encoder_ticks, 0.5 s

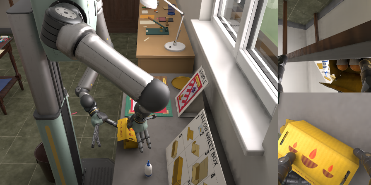R joints 66 32 -126 104 -30 -13 -149, 291 -70 65, -16 34 -93, 47 -80 -38, 102, tips 0 -61 145, 23 102 129, 0 59 147, -23 102 129. L joints 13 20 -132 76 65 -15 -62, 163 -37 6, 56 -66 -51, 81 57 15, 126, tips 0 74 146, 23 -103 129, 0 -74 147, -23 -103 129. Torso joints 880. Base. Camera 294 -985 963, 2 81 -58, 100 -3 -1
2797,2406,610,3233,1707,1895,348,102,0,-61,145,23,102,129,0,59,147,-23,102,129,2201,2274,548,2908,2784,1872,1343,126,0,74,146,23,-103,129,0,-74,147,-23,-103,129,880,0,0,2048

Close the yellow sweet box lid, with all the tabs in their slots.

2796,2405,610,3231,1707,1893,348,101,0,-60,145,23,103,129,0,58,146,-23,102,130,2191,2406,651,3004,2679,1958,1305,126,0,75,145,23,-103,129,0,-74,147,-23,-103,129,880,0,0,2048
